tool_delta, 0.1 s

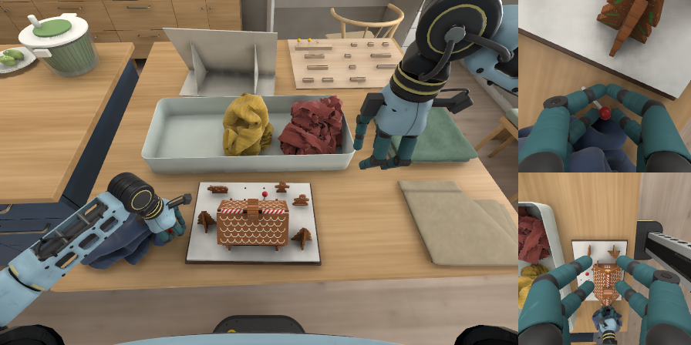R 202 333 273, -1 100 0, 0 0 -100, 28, tips 19 -22 131, 19 22 131, -19 22 131, -19 -22 131. L -236 651 263, 13 99 6, 38 0 -92, 0, tips 19 8 129, 19 -6 128, -19 -14 131, -19 15 131. Base. Head 0 55. Camera 684, 0 82 57, 100 0 0

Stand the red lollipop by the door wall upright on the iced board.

R500500500500500500499t500500500i500501500m500499499r500500500 L500505499500500500500t500499500i500501500m500509496r500490497 B500500500
